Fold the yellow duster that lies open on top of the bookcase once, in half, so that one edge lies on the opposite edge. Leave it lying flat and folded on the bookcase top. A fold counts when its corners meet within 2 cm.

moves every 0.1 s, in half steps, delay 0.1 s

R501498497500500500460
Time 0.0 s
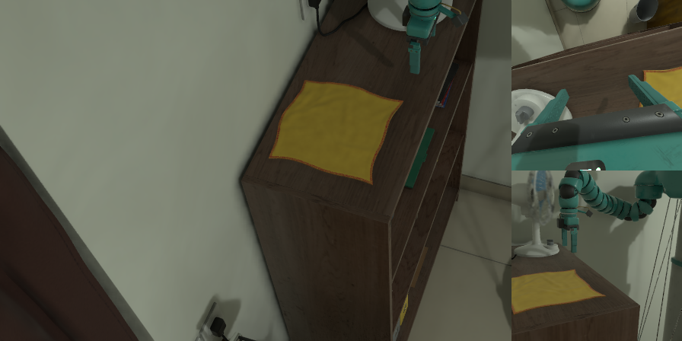C555 R544827544500600500460500408110e595769562

R489498494502500504460
R467500487502500508460e482508484
R442502481504498514460
R421504473504498518460
R409504472507498523460
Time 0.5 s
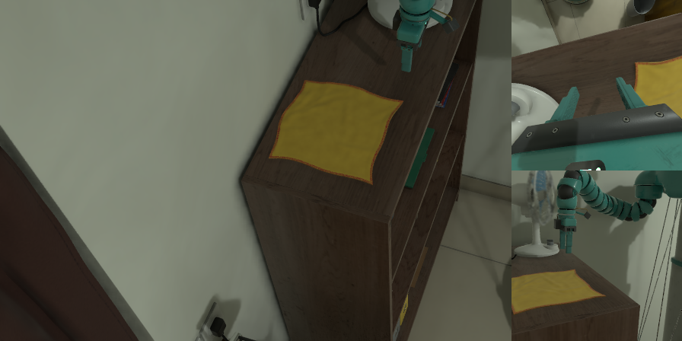C555 R532827541491600502460498408047e590768556

R408510468508498527479
R416514471510496531500
R425516476508496532500
R441514481507498530500
R457514489506498526500
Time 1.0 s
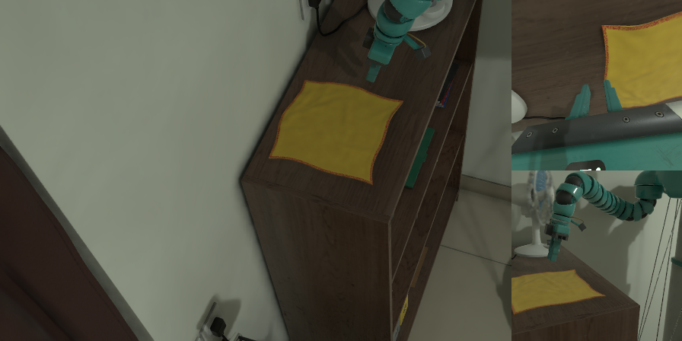C555 R511831534468595508463495407026e585771546

R472516493504498518500
R480518496502498510500
R488514497501500506500
Re494592496
Re491610491
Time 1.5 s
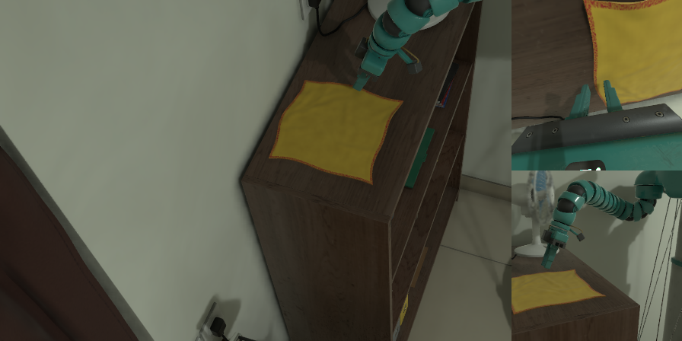C555 R506835533460591509466494406026e585776544

hold
hold
hold
hold
hold
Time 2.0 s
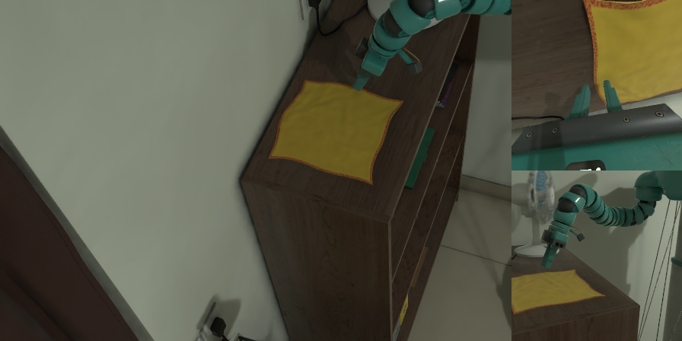C555 R506835534460591509465493407026e584787544

hold
R503498496
hold
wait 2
R499500498
R496504497
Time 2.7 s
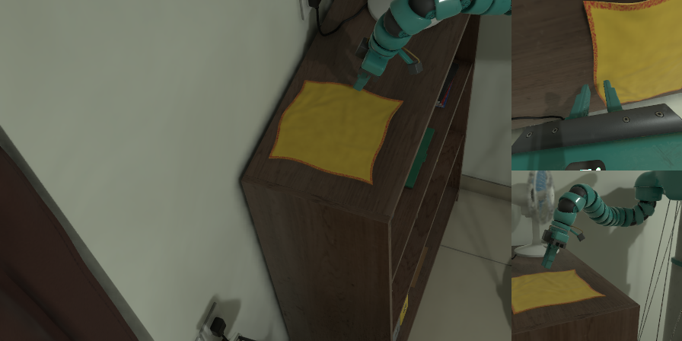C555 R506835533460591509465493407026e584787543

R495506498502500499500
R495506498
R496506497
R498510496
R497510499
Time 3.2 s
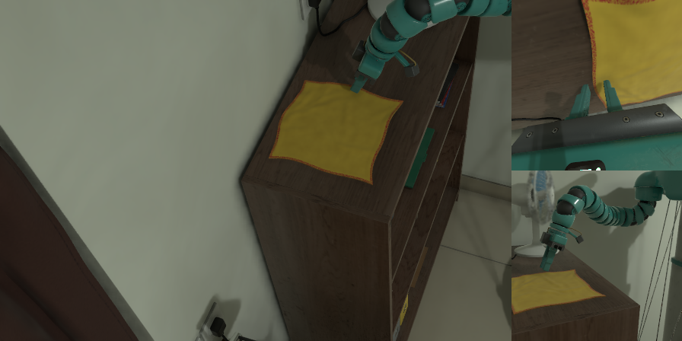C555 R505837534460591509465494407026e583787543

R497510499
R496508497
R496508497
R497510499
R501498497
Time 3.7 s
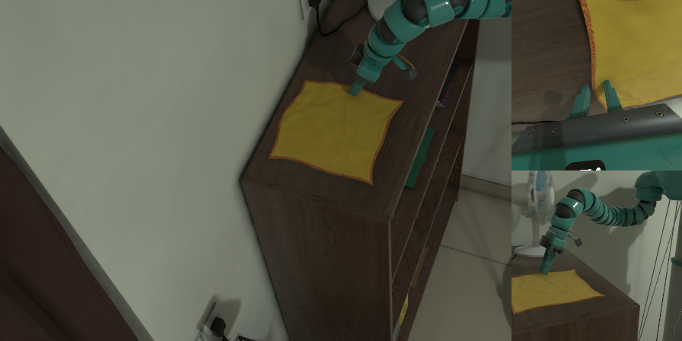C555 R504839534460591509465494407026e582788543

R502498499
hold
hold
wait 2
R501500497
R499502498500500500495
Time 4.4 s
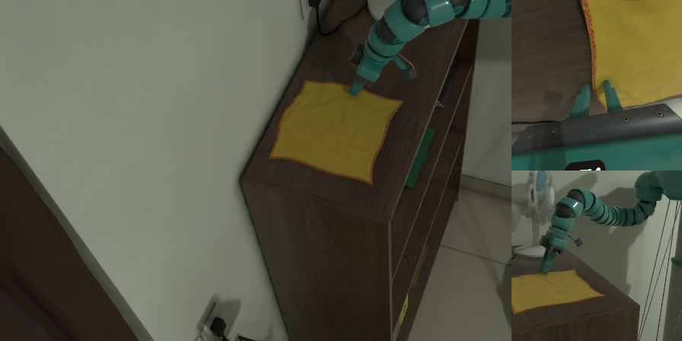C555 R504839534460591509465494407026e582788543

hold
hold
hold
hold
R501502497500500500495
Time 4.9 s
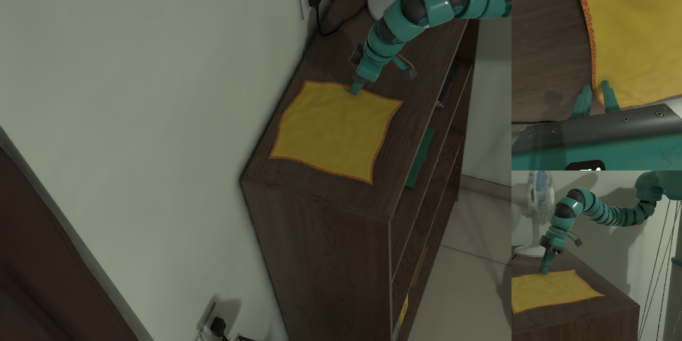C555 R503839534460591509465494407021e582788543

hold
R501502497500500500495
hold
R501502497500500500497
hold
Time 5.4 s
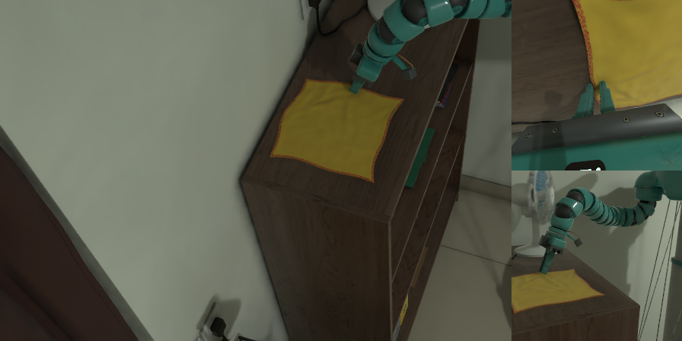C555 R503839534460591509465494407009e582788543

R503502496500500500497
hold
R503504496500500500497
R500502496
R501490493505500497500
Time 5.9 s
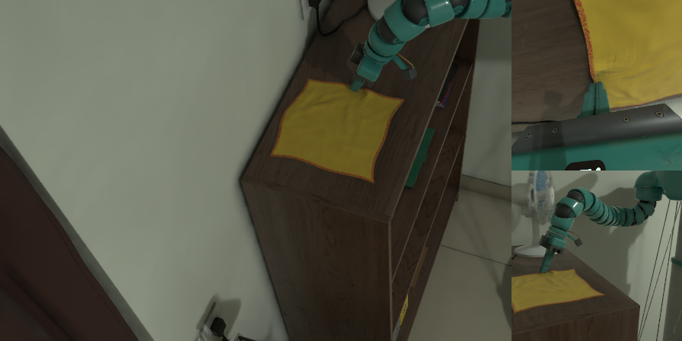C555 R503839534460591509465494407002e582788543

R499474487511500495500e484476470
R497464479e484482466
R495466476504500498505
R497478488
R499488494
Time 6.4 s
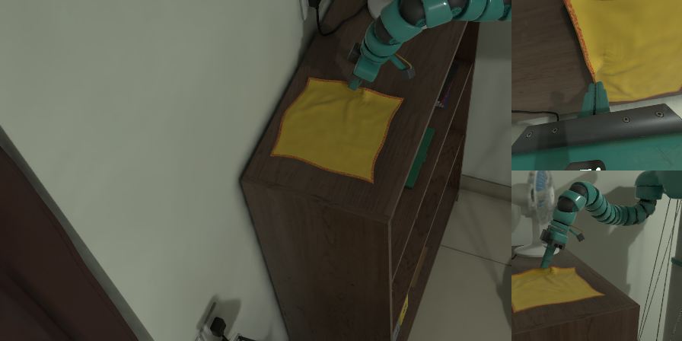C555 R502832530462591514465499406002e579783536

hold
hold
R502498499
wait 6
R497490484
R488480466e486484471
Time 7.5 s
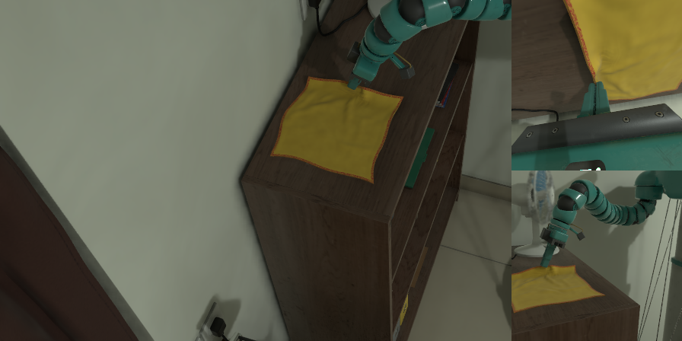C555 R502832529462591514465499407002e579782536

R480480443498500501500e479480450
R475484432496500502500e476486439
R474496426489500505500e482510447
R475512428481500511500
R476522434473500513500
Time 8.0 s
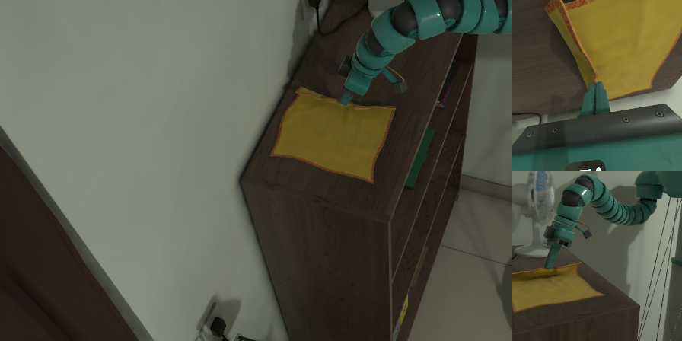C555 R495830513459591506465490407002e574783524

R473516433467500515500
R471510428466500516500
R470500421466500516500
R472498421466500516500
R471500423467500515500
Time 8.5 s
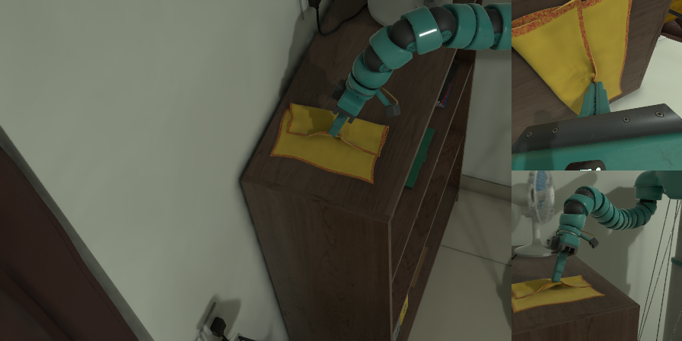C555 R488833494449584480467459415002e573790522

R474504430472500515500
R479508441475500514500
R486514456480500509500
R491512471486500507500
R498506486
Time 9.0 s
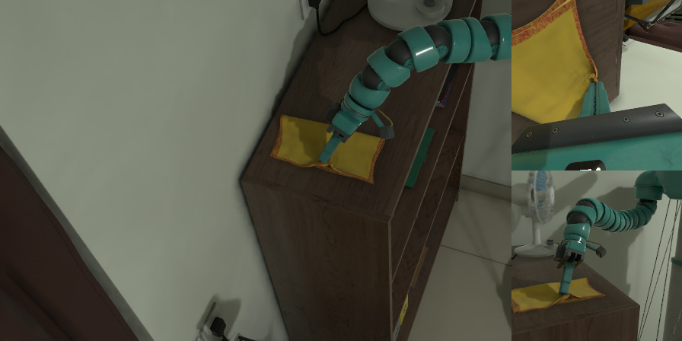C555 R482836480442573464472441425002e573796520

R500500496
hold
hold
R502498499500500500516
hold
hold
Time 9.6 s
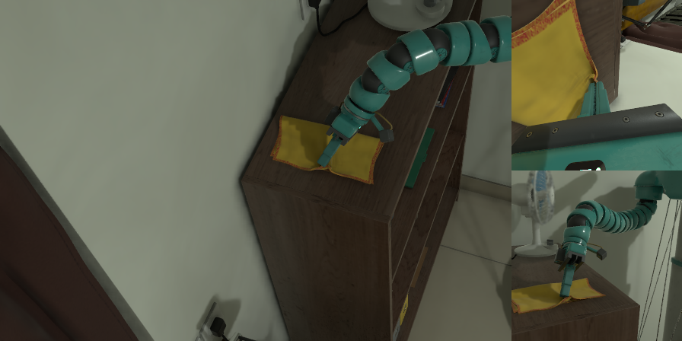C555 R482836480441572464472440425002e573796520

hold
hold
hold
R504490500
R506474499
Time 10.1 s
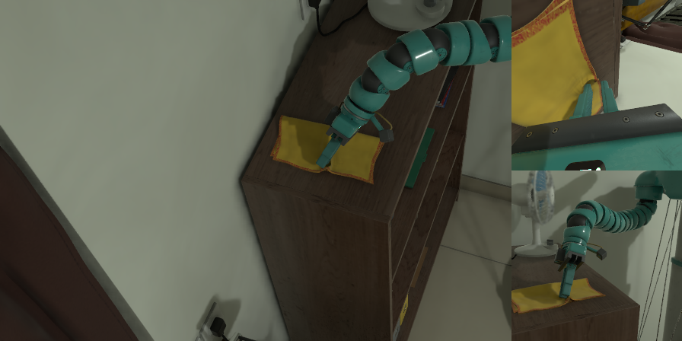C555 R482835480441572464472440425018e573796520

R507460501503498501500
R511448506509498500500
R516446515518498500522
R515448524525496502500
R517454532531494501500
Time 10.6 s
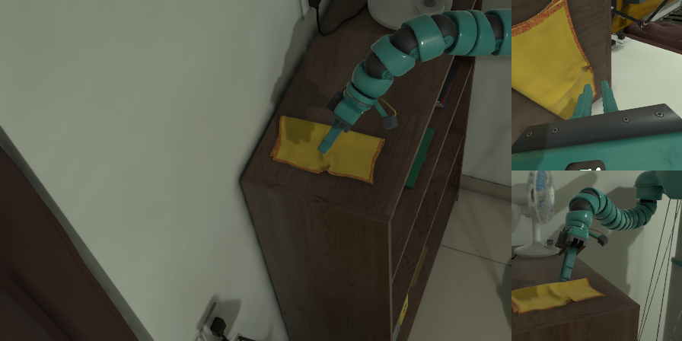C555 R485823483441575471474448418018e574788519

R518456538533492500500
R521458545535494499500
R525462553534496497500
R531466561530500493500
R539472579525508482500e501466506
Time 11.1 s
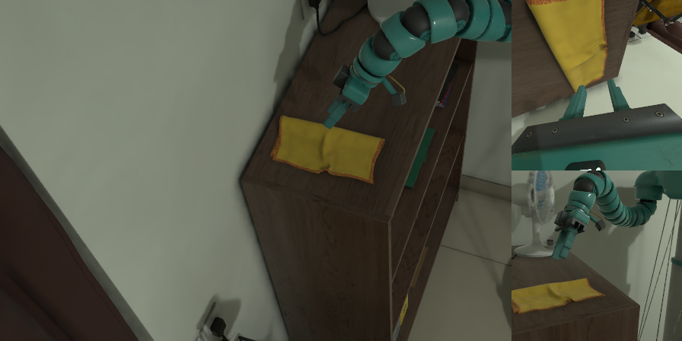C555 R490812496443582492477474406040e576778519

R544480585520512477500e498464510
R543486583519512475500e499458516
R540490576516512477500
R533490557514510482500
R523496536510506489500
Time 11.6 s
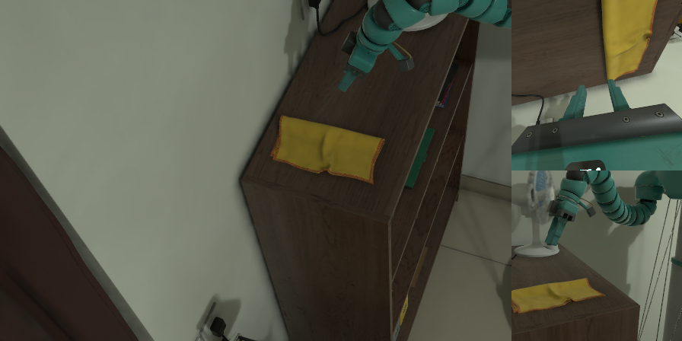C555 R500809517458590510465494407040e576771523

R511500515
R504500503
hold
hold
hold
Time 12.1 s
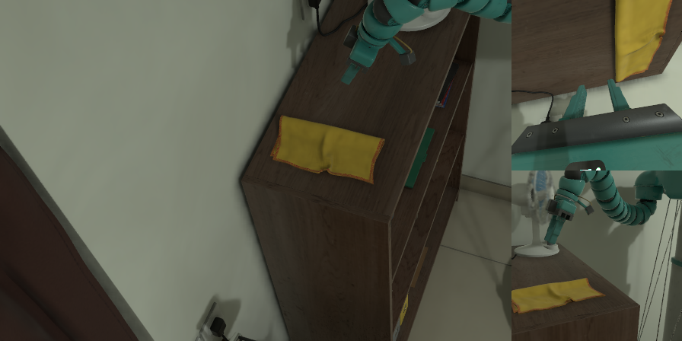C555 R501809519461591512464497407040e576769523

hold
hold
hold
hold
hold
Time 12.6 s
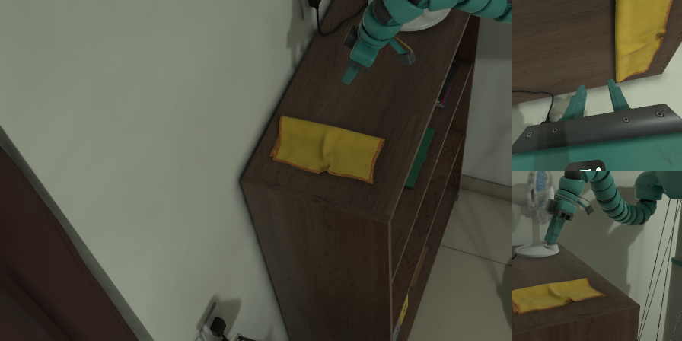C555 R501809519461591512464497407040e576769523

hold
hold
hold
hold
hold
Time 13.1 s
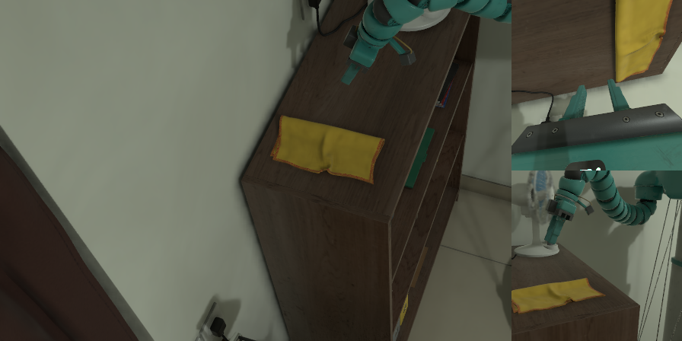C555 R501809519461591512464497407040e576769523

done
